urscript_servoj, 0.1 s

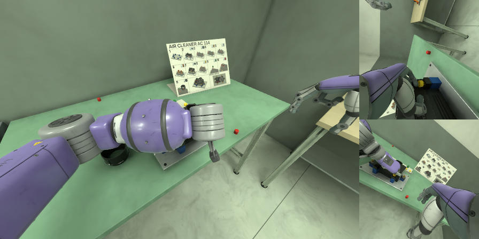R joints 113 91 -62 116 99 -71 1, 438 -348 1052, 0 0 -100, 90 44 0, 75, tips 15 2 124, 24 92 125, 6 91 125, -10 40 66. L joints 102 12 -81 109 23 -87 21, 535 -79 933, 54 36 -76, -56 83 -1, 13, tips 17 -27 107, 17 -66 106, 6 -43 74, -10 -40 66. Torso joints 380. Base. Head 0 41. Camera 185 0 1267, 75 0 -66, 0 -100 0
servoj([1.9670, 1.5928, -1.0865, 2.0328, 1.7319, -1.2416, 0.0104]) # right
rq_move(57) # right
set_thumb([0.015, 0.002, 0.124]) # right
set_index([0.024, 0.092, 0.125]) # right
set_middle([0.006, 0.091, 0.125]) # right
set_ring([-0.010, 0.040, 0.066]) # right
servoj([1.7761, 0.2126, -1.4199, 1.8975, 0.3967, -1.5175, 0.3649]) # left
rq_move(220) # left
set_thumb([0.017, -0.027, 0.107]) # left
set_index([0.017, -0.066, 0.106]) # left
set_middle([0.006, -0.043, 0.074]) # left
set_ring([-0.010, -0.040, 0.066]) # left
set_torso([0.380])
set_base([0.000, 0.000, 0.0000])
set_head([0.0016, 0.7197])

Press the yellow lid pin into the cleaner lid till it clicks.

servoj([1.9662, 1.5907, -1.0873, 2.0294, 1.7313, -1.2417, 0.0087]) # right
set_middle([0.006, 0.092, 0.125]) # right
servoj([1.7535, 0.2121, -1.4412, 1.8848, 0.3742, -1.5002, 0.3724]) # left
rq_move(218) # left
set_thumb([0.016, -0.026, 0.106]) # left
set_index([0.017, -0.067, 0.107]) # left
set_base([0.000, 0.000, -0.0003])
